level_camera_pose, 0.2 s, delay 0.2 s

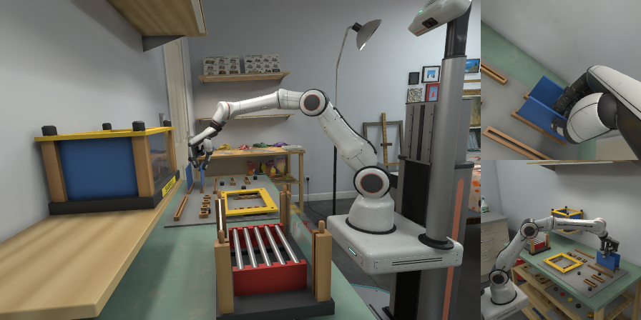R -198 226 1122, 0 100 -1, -100 0 -7, 0, tips 21 54 176, 33 75 178, 9 75 177, -14 57 86, -30 58 77. Base. Camera 342, -1 18 98, 100 5 0
R450557531500600499400500493000t500500500i500500500m500500500r500500500l500500500 B500500500

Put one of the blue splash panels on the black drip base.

R450556530t502518494i498492497m499492496r500501495l500501496
